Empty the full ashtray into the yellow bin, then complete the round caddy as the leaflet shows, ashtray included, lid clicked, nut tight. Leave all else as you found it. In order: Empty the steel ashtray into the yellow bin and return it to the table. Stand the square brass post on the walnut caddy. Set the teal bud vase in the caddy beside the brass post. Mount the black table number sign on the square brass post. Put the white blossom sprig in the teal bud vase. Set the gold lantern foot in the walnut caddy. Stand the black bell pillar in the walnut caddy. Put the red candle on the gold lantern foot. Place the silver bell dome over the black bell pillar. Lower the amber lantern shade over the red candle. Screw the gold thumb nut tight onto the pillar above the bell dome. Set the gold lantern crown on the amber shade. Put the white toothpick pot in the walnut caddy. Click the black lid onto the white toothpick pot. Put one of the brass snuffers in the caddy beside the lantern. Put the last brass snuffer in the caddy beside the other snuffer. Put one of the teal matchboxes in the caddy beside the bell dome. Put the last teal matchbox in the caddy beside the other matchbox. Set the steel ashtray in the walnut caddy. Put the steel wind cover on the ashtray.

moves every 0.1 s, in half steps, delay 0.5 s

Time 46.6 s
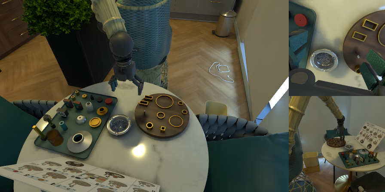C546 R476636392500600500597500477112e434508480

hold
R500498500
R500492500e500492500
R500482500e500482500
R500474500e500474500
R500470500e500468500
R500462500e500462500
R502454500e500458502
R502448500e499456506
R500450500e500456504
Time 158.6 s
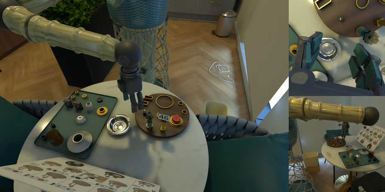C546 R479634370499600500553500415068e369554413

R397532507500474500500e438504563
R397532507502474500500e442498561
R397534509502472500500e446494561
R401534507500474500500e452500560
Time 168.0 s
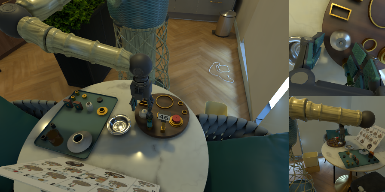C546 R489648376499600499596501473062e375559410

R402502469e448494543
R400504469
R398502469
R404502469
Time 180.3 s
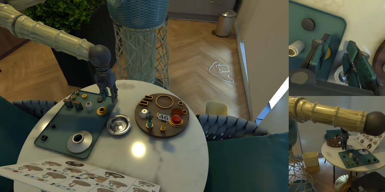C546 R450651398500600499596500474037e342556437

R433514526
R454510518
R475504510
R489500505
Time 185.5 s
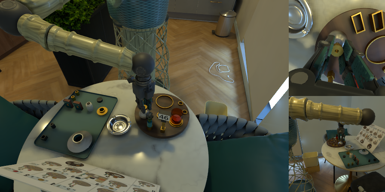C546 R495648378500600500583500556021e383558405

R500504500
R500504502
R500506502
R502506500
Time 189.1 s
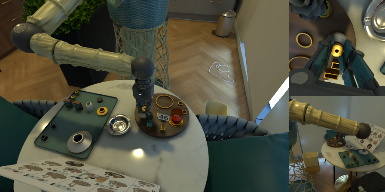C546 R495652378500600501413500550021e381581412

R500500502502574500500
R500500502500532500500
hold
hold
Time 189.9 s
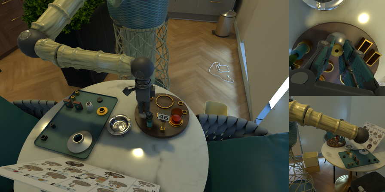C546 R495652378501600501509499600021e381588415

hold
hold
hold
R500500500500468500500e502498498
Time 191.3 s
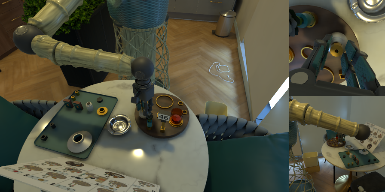C546 R495652378500600501417499556031e381581412

R500500502500394500500e501482494
R500498500500392498500
R502500500500394498500e503484494
R500498500500396498500
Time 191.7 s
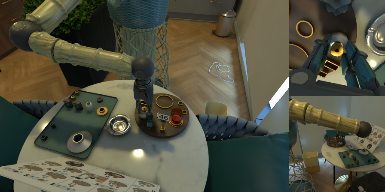C546 R495652378500600501402501480031e381576410

R500500500500398500500e503484494
R500498498498398500500
R502500502500400498500e502486496
R502498500500398498500
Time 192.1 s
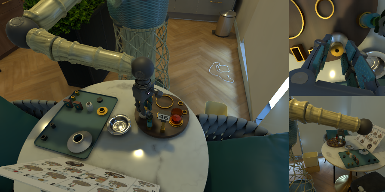C546 R495652378500600502446501416031e381572409

R500500502500400500500e500486496
R500500500500400500500
R502498500500400498500
R502498500500400498500e502484496
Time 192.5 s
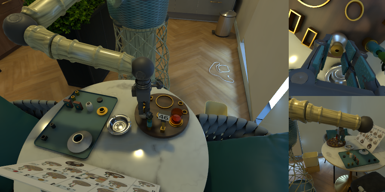C546 R495652378500600501520501402031e382568408

R500500500500398500500
R500500500500398500500e502488496
R502498500500398498500
R500500502500400498500e504488496
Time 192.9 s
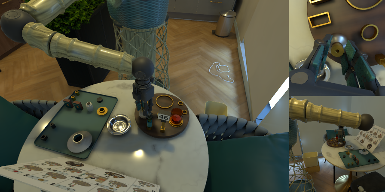C546 R495652378500600501582501442031e382564407

R500498500498400500500
R500498500498408500500e504488496
R500500500500440500500
R500502500
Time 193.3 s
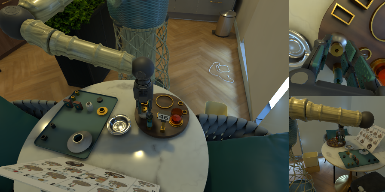C546 R495652378500600502599499515031e383562406

hold
hold
R500500500500500500486
hold
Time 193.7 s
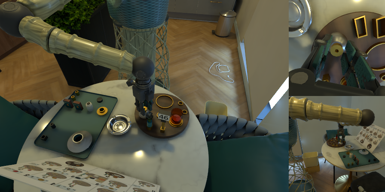C546 R495652378500600501572499570031e384559405

hold
hold
hold
R500498500500500500493
R500498500500524500504
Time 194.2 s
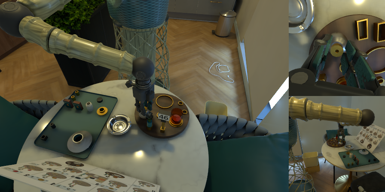C546 R495653378500600501570499571022e384559405

R500498500500566500500e496510504
R500498500500594500500
R500498500500604502500e498516504
R500498500500604502500
R500498500500606502500e493516505
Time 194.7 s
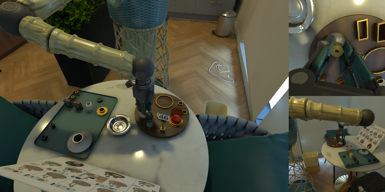C546 R495653378500600501572499569021e384559405

R500498500500604500500
R500498500500604500500e500516504
R500498502502604502500
R500498502502606502500e495518506
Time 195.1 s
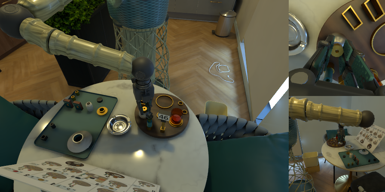C546 R495653378500600501598500518021e383562406

R500498502500606502500
R500498502500604502500e497520506
R500498502502604502500
R500498502502604502500e497518506
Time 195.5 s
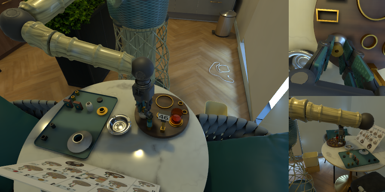C546 R495653378501600501576500435021e382566407

R500498502500604502500
R500498502500606502500e497518506
R500498502500606502500
R500498502500604502500e499520506
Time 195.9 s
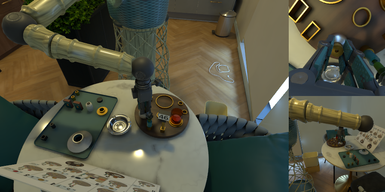C546 R495653378500600501507501400021e382570408

R500498502500604500500
R500498502500604500500e497520508
R500498502502606502500
R500498502502606502500e501522506
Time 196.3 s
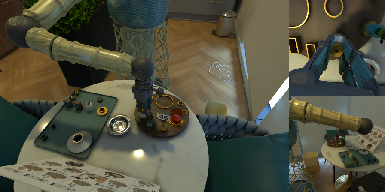C546 R495653378500600501434501425021e381574410

R500498502500604502500
R500498502500604502500e499522508
R500498502502604502500
R500498502502606502500e501524508
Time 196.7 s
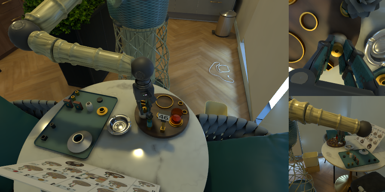C546 R495653378501600501400501493021e381578411

R500498502500604502500
R500498502500592502500
R500498502500554502500
hold
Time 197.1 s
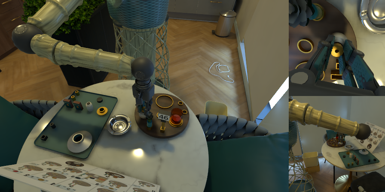C546 R495653378500600501418500558021e381582412

hold
R500498502502500500510
hold
R500498500500498500500
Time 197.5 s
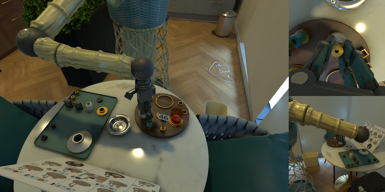C546 R495653378500600501485499599021e381586414

hold
hold
hold
hold
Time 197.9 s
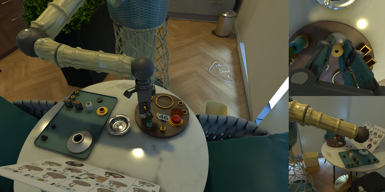C546 R495653378500600502489498599030e381586414

R502498502500468500500e500500500
R502498500500426500500
R500500500500402500500
R500500500500396498500e499478492
R500500502500394498500
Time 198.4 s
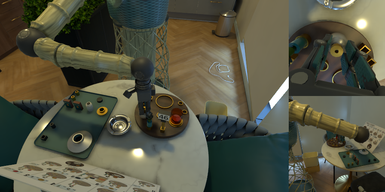C546 R495653378500600501488499599031e381586414

R500498500500394498500e499480494
R502498500500396498500
R502500500500396498500e501482494
R500498500498394498500
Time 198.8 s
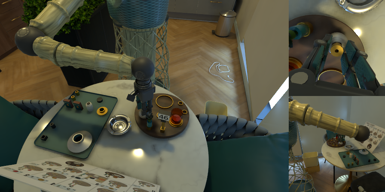C546 R495653378500600502437499578031e381582412

R500498500498394498500e501480494
R500498500500396500500
R502500502500396500500e505482492
R502500500500396498500
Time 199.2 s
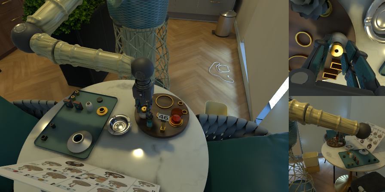C546 R495653378500600502402500520031e381579411

R500500500500394498500e500486496
R498498500500394500500
R500498500500394500500
R502500500500396498500e503482494
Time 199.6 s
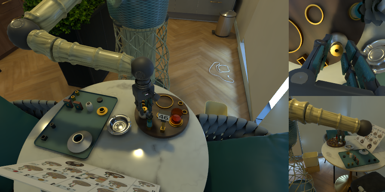C546 R495652378500600501423501436031e381573409

R502498500500394498500
R500500502500396498500e502488496
R502498500498396498500
R500500500498394500500e502486496
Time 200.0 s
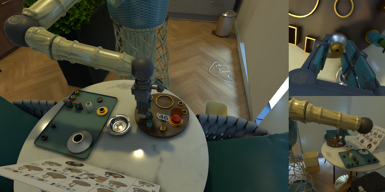C546 R495652378500600501491501400031e382569408

R500498500500394500500
R500500500500394500500e502486496
R502500500500396498500
R502500502500396500500e507486495
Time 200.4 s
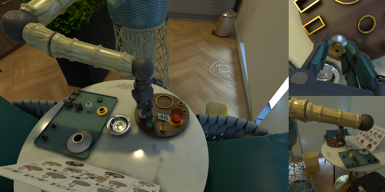C546 R495652378500600502557501418031e382566407

R500498500500394500500
R500498500500396498500e504488496
R500498500500414498500
R500502502500456500500
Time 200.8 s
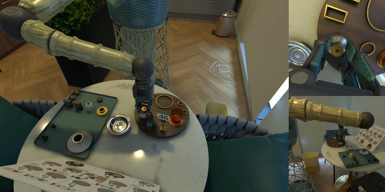C546 R495653378500600501600500493031e383562406

hold
hold
R500500500500500500486
hold
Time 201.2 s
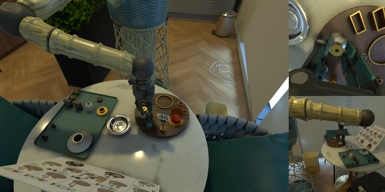C546 R495652378500600502577499564031e384559405

hold
hold
hold
R500498500500500500493
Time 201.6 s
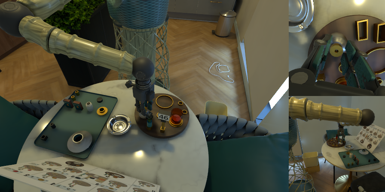C546 R495653378500600502569499572031e384559405

R500498500500506500504
R500498500500540500500
R500498500500578502500e498516504
R500498500500598502500
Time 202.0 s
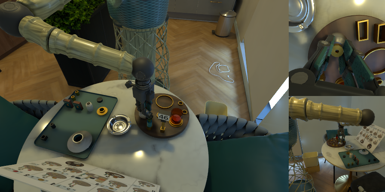C546 R495653378500600502569499573021e384559405

R500498500500600502500
R500498500500602502500e498516504
R500498500500604502500
R500498500500604502500
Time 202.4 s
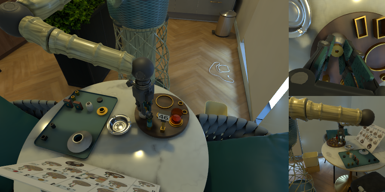C546 R495653378500600502582499557021e384559405

R500498500500602502500e495518506
R500498500500602502500
R500498500500602502500
R500498500500604502500e495516506
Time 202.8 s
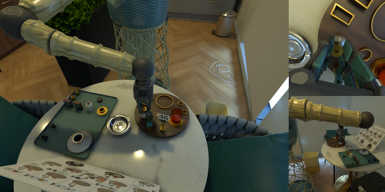C546 R495653378500600502597500475021e383564406

R500498500500602502500
R500498500500602500500e497518506
R500498500500602502500
R500498500500604502500e497518506
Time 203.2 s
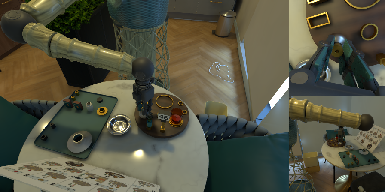C546 R495653378500600501552501415021e382567407

R500498502500604502500
R500498502500602500500e497522508
R500498502500602502500
R500498502500604502500
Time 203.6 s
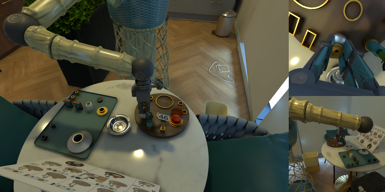C546 R495653378500600501478501402021e382571408

R500498502500602502500e499520506
R500498502500602502500
R500498502502602502500
R500498502502602500500e499522508
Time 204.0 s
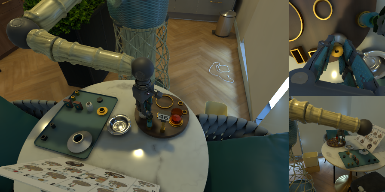C546 R495653378500600501416501446021e381575410

R500498502500602502500
R500498502500602502500e501522508
R500498502500604502500
R500498502502602502500e501524508
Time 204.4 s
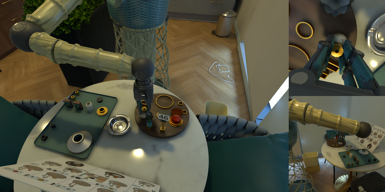C546 R495653378500600501401500510021e381578411

R500498502502598502500
R500498500500564500500
R500498500500524500500
hold
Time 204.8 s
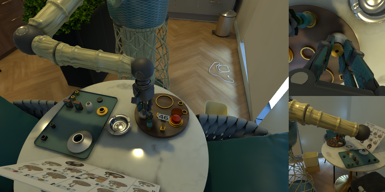C546 R495653378500600501443499582021e381584413

hold
R500498502500500500510
hold
hold
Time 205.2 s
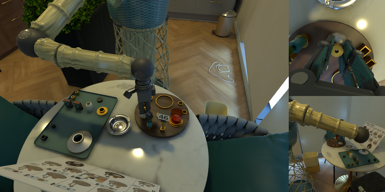C546 R495653378501600501488499599021e381587414

hold
R502500500
hold
R500500500500480500500
R500498500500440500500e500490496
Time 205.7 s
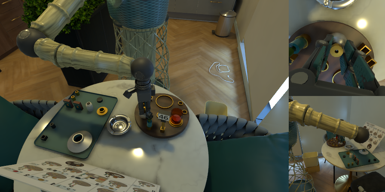C546 R495653378501600501488499599031e381587414

R502498500500410500500
R502500500500398500500
R500500500500398498500e501478492
R500498500500398498500
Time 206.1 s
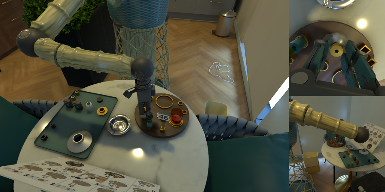C546 R495653378501600501486499599031e381586414

R500498502500398498500e499482494
R500498500500398500500
R500500500500396500500e501482494
R502500500500398498500
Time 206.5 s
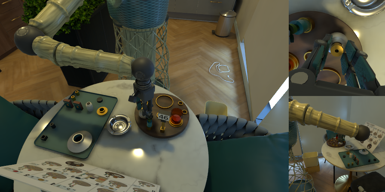C546 R495653378500600501435499576031e381583412

R502500500500398498500e501482494
R500498500500398498500
R500498502500398498500e498482496
R500498500498396498500
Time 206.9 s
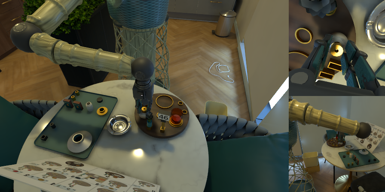C546 R495653378500600502400500500031e381577411

R500500500498398500500e503484494
R502498500500398500500
R502500502500398500500e503482494
R500500500500398498500
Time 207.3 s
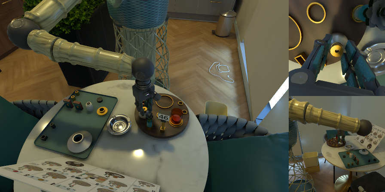C546 R495653378500600502428501430031e381573409

R500500500500396498500e502486496
R502498500500398500500
R502498500500400500500e505486494
R500498500500398500500
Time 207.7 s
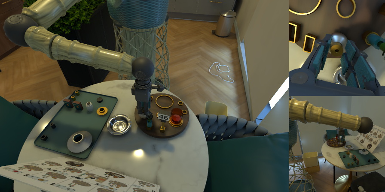C546 R495653378500600501497501400031e382569408

R500500502500398498500e502486496
R500498500500396498500
R500500500500396500500e504490496
R502500500500398500500
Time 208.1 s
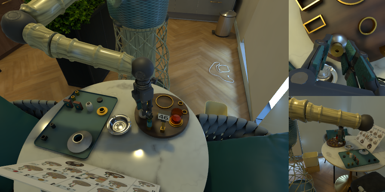C546 R495653378500600501560501420031e382566407

R502500502500400498500
R500498500500398498500e502484496
R500500500500416500500
R500500500500456500500
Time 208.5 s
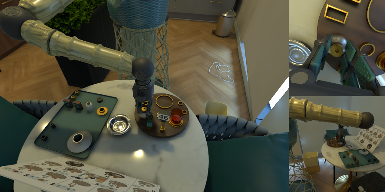C546 R495653378500600501600500495031e383562406

hold
hold
R500500500500502500486
hold
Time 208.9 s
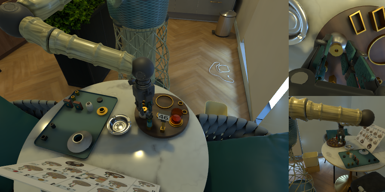C546 R495653378500600502576499565031e384559405

hold
hold
hold
R500500502498500500493
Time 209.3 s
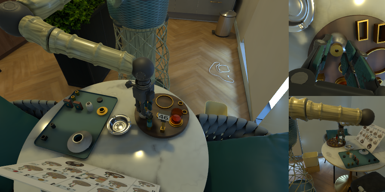C546 R495653378500600502569499573031e384559405

R500500502498504500504
R500500500500538500500e500510502
R500500500502578502500
R500500500502598502500e498516504
R500500500500602502500
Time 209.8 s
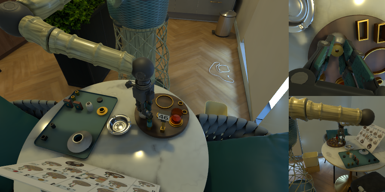C546 R495653378500600502569499572022e384559405

R500500502500604500500e495518506
R500500500500604500500
R500500500500602502500e498516504
R500500500500602502500
